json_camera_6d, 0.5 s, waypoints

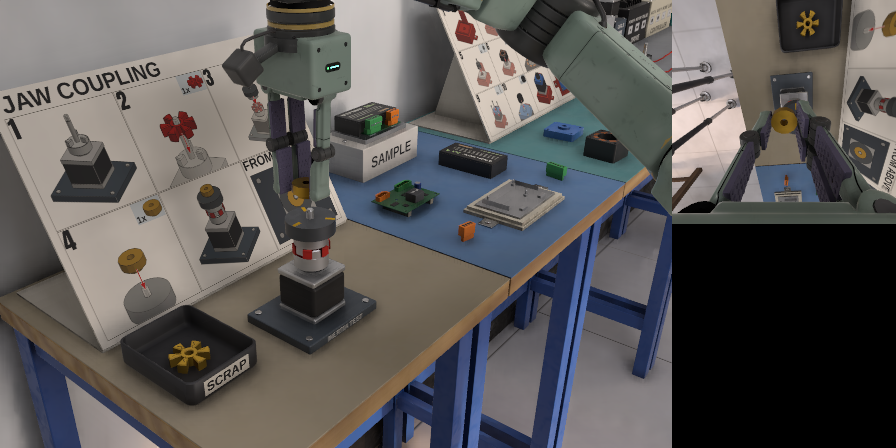R -31 -49 723, 1 90 44, -70 -31 65, 28. Camera 1322, -1 -89 -45
{"arm": {"position": [-0.031, -0.049, 0.723], "rotation": [-0.717, 0.315, -0.622, -0.697, -0.311, 0.645], "gripper": 0.028}}

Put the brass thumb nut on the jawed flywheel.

{"arm": {"position": [-0.028, -0.037, 0.764], "rotation": [-0.675, 0.337, -0.656, -0.738, -0.294, 0.608], "gripper": 0.018}}
